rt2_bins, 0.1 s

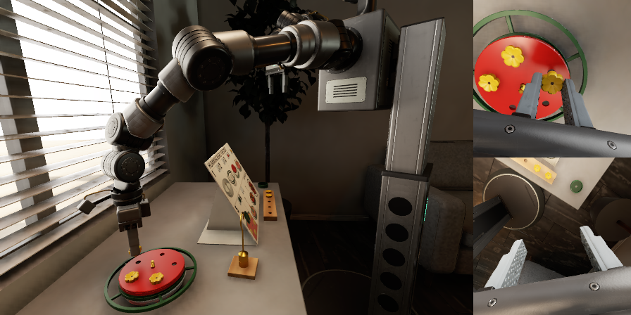R 388 28 496, 0 0 -100, 99 -15 0, 70. L 330 751 89, 0 0 -100, 94 -35 0, 27. Base. Camera -202 927 410, 68 -70 -20, -72 -69 -3

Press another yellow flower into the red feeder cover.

0 128 128 128 128 128 128 93 128 128 128 128 128 128 255 128 128 128
